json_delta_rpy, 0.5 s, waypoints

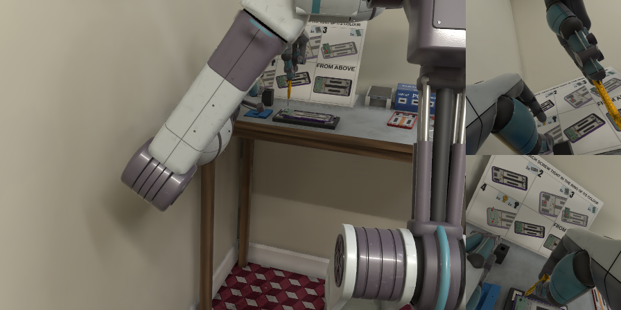R 635 249 953, 4 -2 -100, 93 -37 5, 0, tips 22 48 153, 24 71 154, 9 56 78. L 707 349 906, 88 -31 -36, -41 -10 -91, 12, tips 22 -35 154, 23 -82 155, 9 -54 92. Base. Camera -818 214 1254, 92 13 -37, 15 -99 3

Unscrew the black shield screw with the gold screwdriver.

{"right": {"position": {"x": 0.1, "y": 0.3, "z": -0.1}, "rotation": {"roll": -1.3, "pitch": -0.2, "yaw": -49.3}, "thumb": {"thumb_x": 2.8, "thumb_y": 16.3, "thumb_z": -5.9}, "index": {"index_x": 2.5, "index_y": -16.5, "index_z": -5.9}, "middle": {"middle_x": 0.0, "middle_y": 0.1, "middle_z": 0.0}}, "left": {"position": {"x": -0.4, "y": 0.2, "z": -0.4}, "rotation": {"roll": 0.0, "pitch": 0.0, "yaw": -0.1}, "grip": 0.11, "thumb": {"thumb_x": 0.2, "thumb_y": 0.2, "thumb_z": 0.0}, "index": {"index_x": -0.1, "index_y": -0.1, "index_z": 0.0}, "middle": {"middle_x": -0.1, "middle_y": -0.3, "middle_z": 0.3}}, "base": {"forward": 0.1, "left": 0.5, "turn_left": 0.0}}
